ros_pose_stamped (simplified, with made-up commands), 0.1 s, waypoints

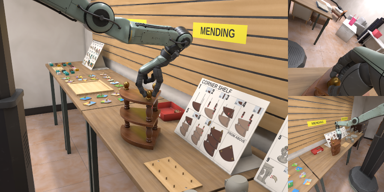R 252 -552 249, 0 0 -100, 42 91 0, 18, tips 20 37 148, 31 74 149, 7 75 149, -13 49 72. Base. Camera -854 -305 576, 94 -19 -29, -20 -98 0
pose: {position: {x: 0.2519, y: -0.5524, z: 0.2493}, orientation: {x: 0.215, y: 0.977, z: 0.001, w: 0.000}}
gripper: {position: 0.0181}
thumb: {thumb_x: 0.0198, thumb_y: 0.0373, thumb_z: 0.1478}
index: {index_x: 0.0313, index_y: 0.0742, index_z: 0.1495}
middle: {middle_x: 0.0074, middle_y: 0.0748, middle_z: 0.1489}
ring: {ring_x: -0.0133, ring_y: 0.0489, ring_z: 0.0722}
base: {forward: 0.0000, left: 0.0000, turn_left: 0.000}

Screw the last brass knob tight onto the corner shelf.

pose: {position: {x: 0.2518, y: -0.5520, z: 0.2499}, orientation: {x: 0.241, y: 0.971, z: 0.002, w: 0.000}}
gripper: {position: 0.0035}
thumb: {thumb_x: 0.0207, thumb_y: 0.0543, thumb_z: 0.1427}
index: {index_x: 0.0293, index_y: 0.0652, index_z: 0.1465}
middle: {middle_x: 0.0074, middle_y: 0.0678, middle_z: 0.1459}
ring: {ring_x: -0.0133, ring_y: 0.0499, ring_z: 0.0692}
base: {forward: -0.0009, left: 0.0000, turn_left: 0.000}
